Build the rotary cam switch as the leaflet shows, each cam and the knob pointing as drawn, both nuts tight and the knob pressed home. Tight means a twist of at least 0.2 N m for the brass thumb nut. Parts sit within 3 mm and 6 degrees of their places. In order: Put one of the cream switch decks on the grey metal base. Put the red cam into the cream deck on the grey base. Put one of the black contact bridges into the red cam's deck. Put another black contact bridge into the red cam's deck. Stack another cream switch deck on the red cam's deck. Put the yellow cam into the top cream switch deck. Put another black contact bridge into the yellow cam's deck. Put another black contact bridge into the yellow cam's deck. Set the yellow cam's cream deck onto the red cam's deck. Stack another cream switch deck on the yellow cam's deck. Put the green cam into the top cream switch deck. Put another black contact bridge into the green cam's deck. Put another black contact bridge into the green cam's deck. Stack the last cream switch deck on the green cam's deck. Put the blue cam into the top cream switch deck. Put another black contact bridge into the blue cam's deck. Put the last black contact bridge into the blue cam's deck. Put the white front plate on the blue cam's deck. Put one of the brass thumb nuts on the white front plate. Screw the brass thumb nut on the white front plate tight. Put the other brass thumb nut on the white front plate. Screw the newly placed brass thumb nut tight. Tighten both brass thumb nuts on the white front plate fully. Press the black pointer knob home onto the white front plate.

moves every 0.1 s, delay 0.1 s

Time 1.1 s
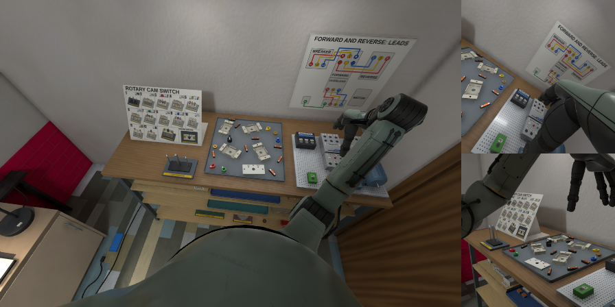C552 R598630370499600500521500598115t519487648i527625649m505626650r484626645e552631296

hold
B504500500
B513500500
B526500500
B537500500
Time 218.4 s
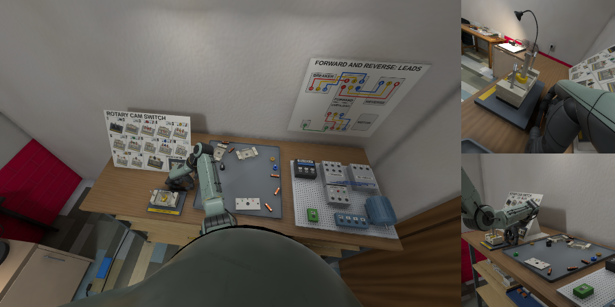C552 R433711359498596473400501510025t522525629i522586630m508552589r487548579e486651292

Ri500497499
Ri501496499m500500496r500500496
Rt501504499m500500496r500500497
Rm500500496r500500497
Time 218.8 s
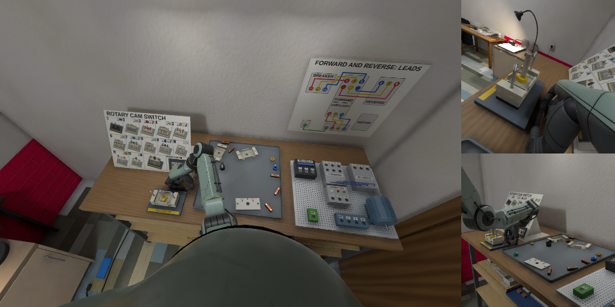C552 R433711359498596473400501510024t522526629i522585630m508552584r487548575e486651292

Rm500500496r500501497
hold
Ri500496499m500501497r500501498
R500499500
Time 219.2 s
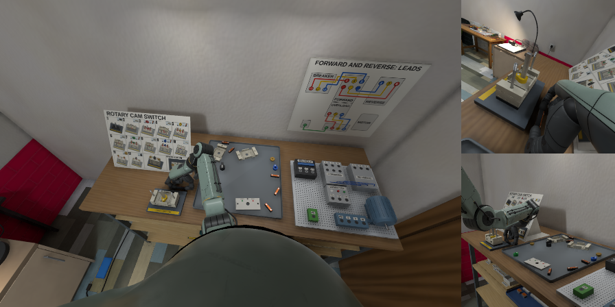C552 R433711359498596473400501510023t523527629i523585630m508552580r487549571e486651292

R500497500r500501498
R500495500
R500494500
R500493500
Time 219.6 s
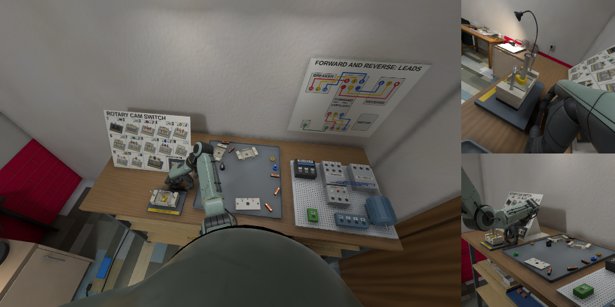C552 R433709359498596473400501510024t523527629i522585630m508553578r487550569e486652292

R500492500
R500492500
R500493500
hold
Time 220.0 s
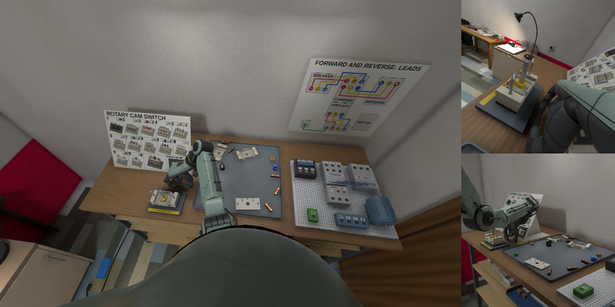C552 R433706359498596473400501510024t523527629i522585630m508553578r487550569e486652292

R500499500
hold
hold
R503498500502500500500
R507497500504500500500
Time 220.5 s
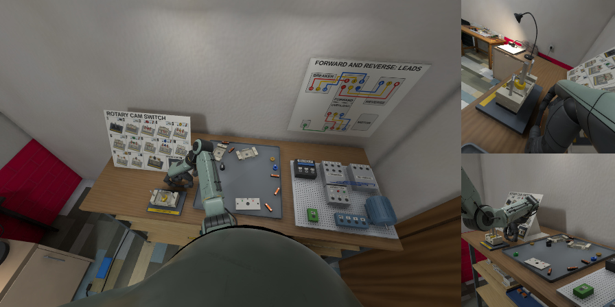C552 R434705359498596473400500510024t523527629i522585630m508553578r487550569e486652292

R512496499506500500500
R516495500508500499500
R519496501510500499500
R521497501512500499500
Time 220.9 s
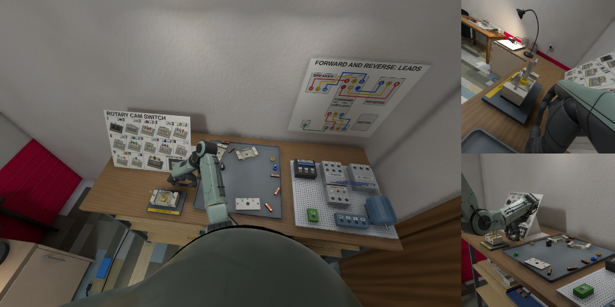C552 R441703360498599486401500510024t523527629i522585630m508553578r487550569e489655285

R522499501514500498500
R524500501515500498500
R525499501515499498500
R525500501515499498500
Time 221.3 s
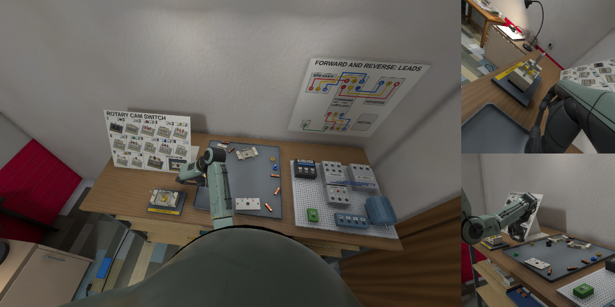C552 R450703362500600506400500510024t523527629i522585630m508553578r487550569e493659277

R525500501516500498500
R525500500516500498500
R524500500516499498500
R524500501516500498500
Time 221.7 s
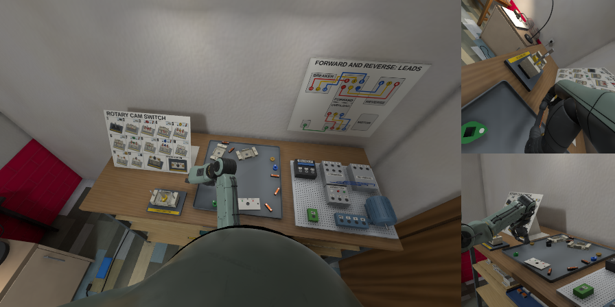C552 R462702363503594533400500509024t523527629i522585630m508553578r487550569e497663261

R525501501516500498500
R525501501515500498500
R523502502515500498500
R521502502514500499500
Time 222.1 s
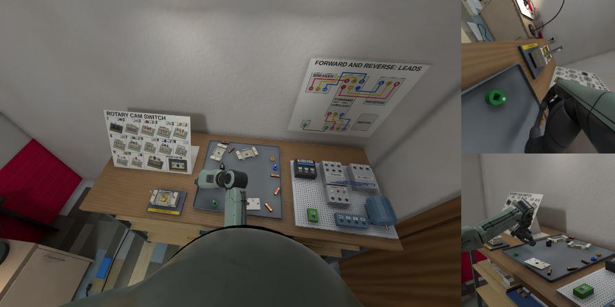C552 R472702365505586551400500509024t523527629i522585630m508553578r487550569e498664252

R518502501511500499500
R515502501510500498500
R513504501508500498500
R511505501506500499500
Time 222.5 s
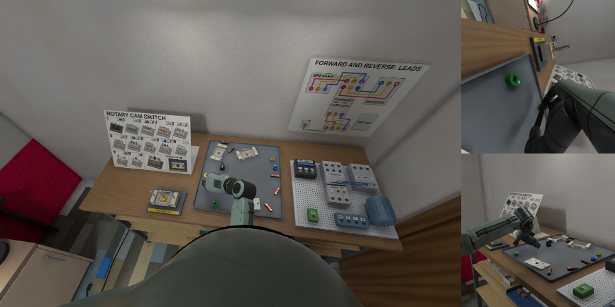C552 R480702366506576565400500509024t523527629i522585630m508553578r487550569e497664245

R511506501506500500500
R511506501506500500500
R509506500504500499500t499503500r500501500
R507505500503500499500
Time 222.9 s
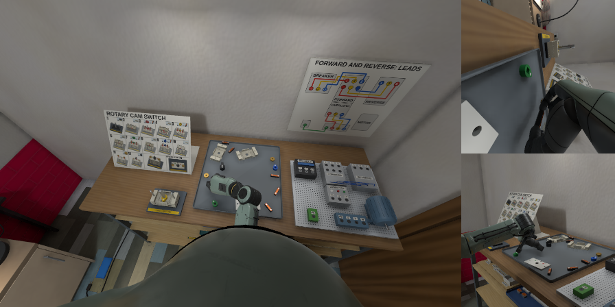C552 R485704367506570572400500508024t523527629i522585630m508553578r487550569e497664242

R504503500
R502501500501501500500
R500500500
hold
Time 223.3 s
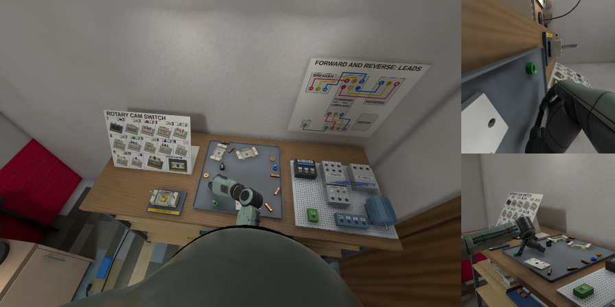C552 R486705367507568573400500509024t522526629i522585630m508553578r487551569e497664241

hold
hold
R500502500
R500504500
R500504500
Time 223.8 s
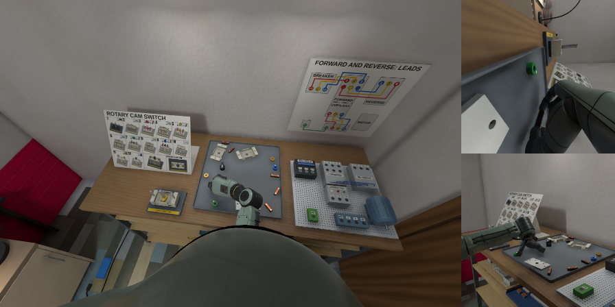C552 R486706367507568573400500509024t522526629i522585630m508553578r487551569e497664240

R500504500
hold
R499501500500499500500
hold
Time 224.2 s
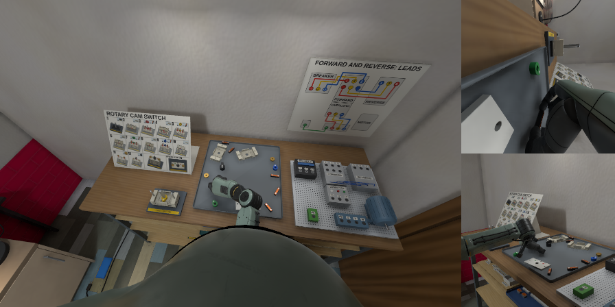C552 R486707367507568573400500509024t522526629i522585630m508553578r487551569e497664240

R500501500t500503499i500497499
Rt500501500i500499500
Rt500499500i500501500
hold
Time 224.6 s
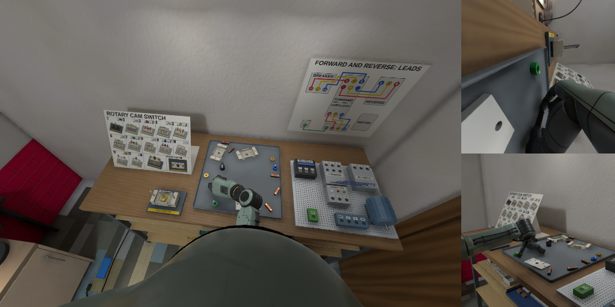C552 R486708367506568573400500508025t521526629i522586631m508553578r487551569e497664241

Rt500498500i500501500
hold
Rt500496500i500503500
Rt500496501i499504500
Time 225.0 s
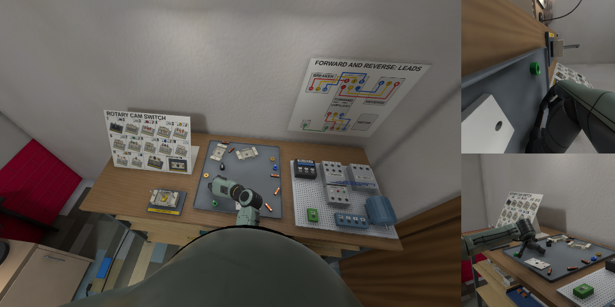C552 R486708367506568573400500508028t521524629i522588631m508553578r487551569e497664241

Rt500496501
Ri500501500
hold
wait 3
R500495500499501500500
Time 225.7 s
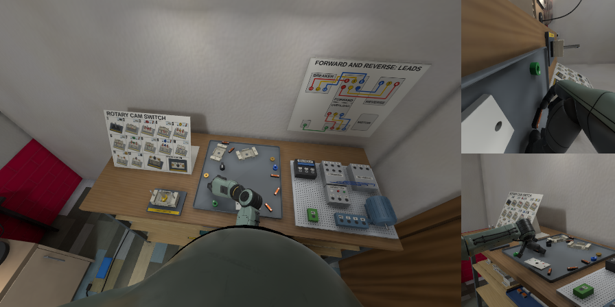C552 R486708367506568573400500508032t521521630i522590631m508553578r487551569e497664241

R501489500497501500500
R501487500496501501500t501501500m500499504r500499503
R500488501496502501500t501502500i500499500m499499512r500497511
R500491501497505502500t501503499m499501509r500499508
